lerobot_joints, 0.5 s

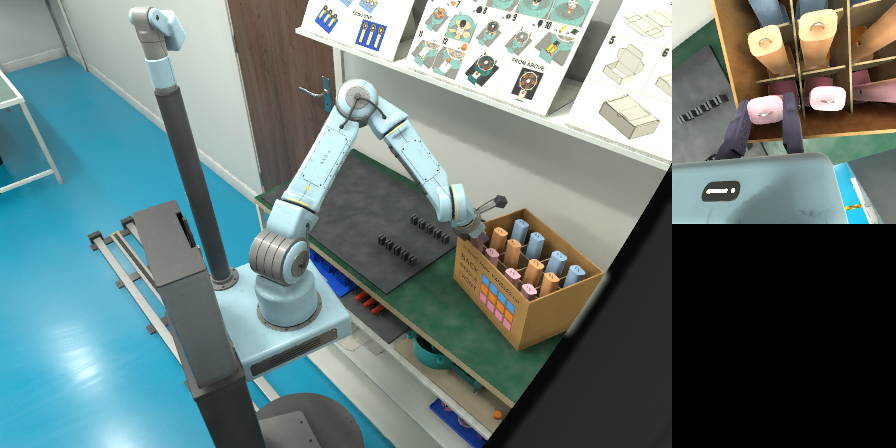R joints -31 50 -65 123 95 58 63, 579 -111 185, 60 -2 -80, -5 -100 -2, 35. Torso joints 588. Base. Camera -178 -881 1085, 32 71 -63, 89 -46 -7
{"j1.pos": -30.8, "j2.pos": 50.0, "j3.pos": -64.7, "j4.pos": 123.0, "j5.pos": 95.2, "j6.pos": 57.7, "j7.pos": 63.2, "grip.pos": 49, "t1.pos": 587.9, "forward.pos": 0.0, "left.pos": 0.0, "turn_left.pos": 0.0}

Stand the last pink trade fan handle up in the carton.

{"j1.pos": -29.0, "j2.pos": 51.9, "j3.pos": -62.6, "j4.pos": 123.2, "j5.pos": 97.5, "j6.pos": 59.7, "j7.pos": 59.3, "grip.pos": 35, "t1.pos": 588.0, "forward.pos": 0.0, "left.pos": 0.0, "turn_left.pos": 0.0}
